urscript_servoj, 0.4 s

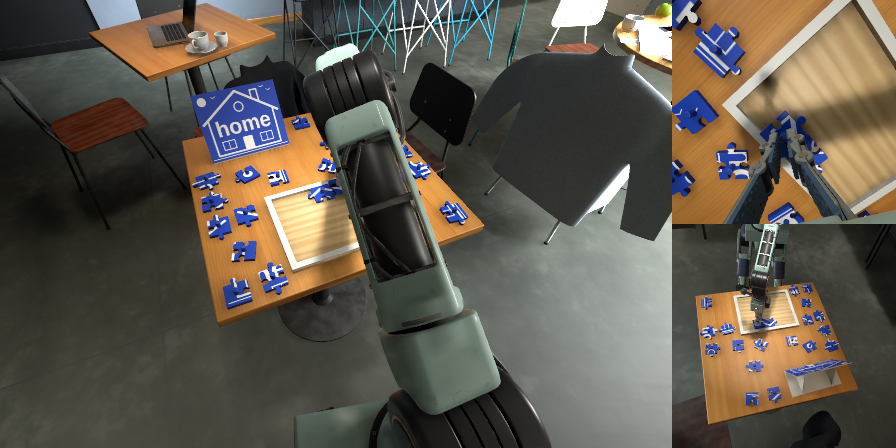R joints -11 59 -24 60 23 65 90, 679 0 61, 0 1 -100, -98 21 0, 11. Torso joints 280. Base. Camera -3 123 663, 64 -10 -76, -16 -99 0
servoj([-0.1928, 1.0370, -0.4102, 1.0408, 0.3988, 1.1332, 1.5765])
rq_move(235)
set_torso([0.280])
set_base([0.000, 0.000, 0.0000])

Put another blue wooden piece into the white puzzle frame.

servoj([-0.2107, 1.0509, -0.4271, 1.0330, 0.3892, 1.1327, 1.6189])
rq_move(255)
